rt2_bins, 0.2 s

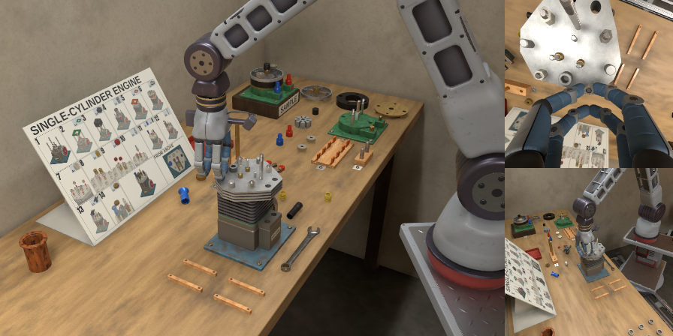R 783 -187 188, 0 -1 -100, 26 97 -1, 8, tips 18 -12 145, 18 12 146, -18 6 143, -18 -5 144. Base. Camera 755 752 761, -5 -85 -52, -100 6 0

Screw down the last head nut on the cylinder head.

0 124 123 128 125 130 37 255 128 128 128 128 127 128 128 127 128 128 128 127 128 128 128
